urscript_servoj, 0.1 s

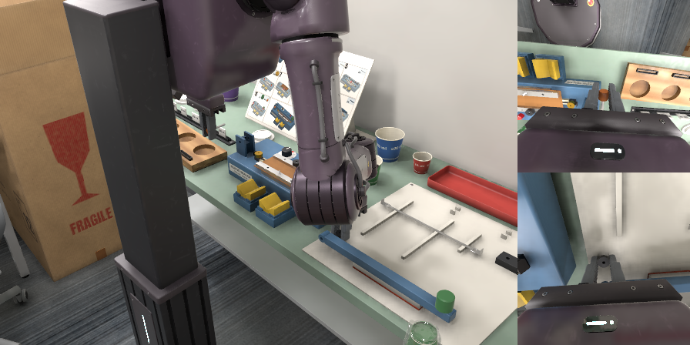R joints -15 20 -27 97 -33 -71 -113, 285 -128 15, 0 0 -100, -6 -100 0, 21. L joints 49 79 -96 125 -53 -31 123, 249 295 141, 0 0 -100, 5 100 0, 17. Torso joints 947. Base. Camera -478 -742 779, 56 65 -52, 73 -68 -6
servoj([-0.2620, 0.3454, -0.4678, 1.6900, -0.5821, -1.2446, -1.9755]) # right
rq_move(207) # right
servoj([0.8557, 1.3832, -1.6723, 2.1816, -0.9238, -0.5336, 2.1382]) # left
rq_move(216) # left
set_torso([0.947])
set_base([0.000, 0.000, 0.0000])

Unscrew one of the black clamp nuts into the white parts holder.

rq_move(172) # right
rq_move(255) # left
